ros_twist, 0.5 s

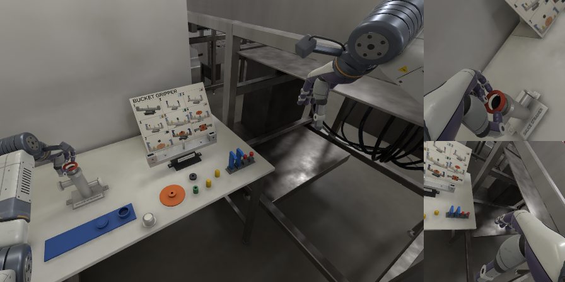R 581 -211 1289, 0 0 -100, 100 0 0, 96, tips 15 -12 123, 21 106 124, 4 106 125, -13 107 122, -28 104 102. L 632 570 989, 1 1 -100, -98 -19 -2, 26, tips 16 -19 107, 16 -75 108, 6 -43 73, -10 -40 65, -21 -39 58. Base. Camera 136 5 1539, 78 5 -62, 6 -100 0

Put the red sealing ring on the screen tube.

right_twist: {linear: {x: 0.000, y: 0.000, z: 0.000}, angular: {x: 0.00, y: 0.00, z: 0.00}}
right_gripper: {position: 0.096}
right_thumb: {thumb_x: 0.000, thumb_y: 0.000, thumb_z: 0.000}
right_index: {index_x: 0.000, index_y: 0.000, index_z: 0.000}
right_middle: {middle_x: 0.000, middle_y: 0.000, middle_z: 0.000}
right_ring: {ring_x: 0.000, ring_y: 0.000, ring_z: 0.000}
right_little: {little_x: 0.000, little_y: 0.000, little_z: 0.000}
left_twist: {linear: {x: 0.000, y: 0.000, z: -0.009}, angular: {x: 0.02, y: 0.01, z: 0.00}}
left_gripper: {position: 0.025}
left_thumb: {thumb_x: 0.000, thumb_y: 0.000, thumb_z: 0.000}
left_index: {index_x: 0.000, index_y: 0.000, index_z: 0.000}
left_middle: {middle_x: 0.000, middle_y: 0.000, middle_z: 0.000}
left_ring: {ring_x: 0.000, ring_y: 0.000, ring_z: 0.000}
left_little: {little_x: 0.000, little_y: 0.000, little_z: 0.000}
cmd_vel: {linear: {x: 0.000, y: 0.000}, angular: {z: 0.000}}
